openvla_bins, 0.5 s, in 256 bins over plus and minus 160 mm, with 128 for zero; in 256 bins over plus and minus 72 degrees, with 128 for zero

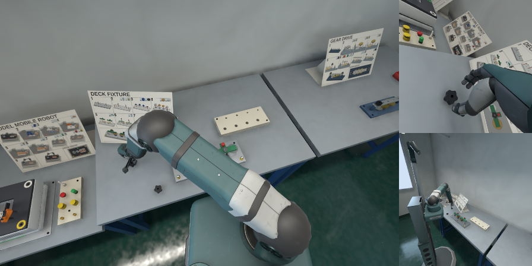R -351 128 955, -1 53 85, -82 -49 30, 52, tips 15 13 124, 24 80 125, 6 80 125. Base. Head 2 58. Camera 947, 0 -53 -85

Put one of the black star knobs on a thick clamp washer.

124 130 131 128 128 127 137 128 128 128 128 128 128 128 128 128 128 128 128 128 128
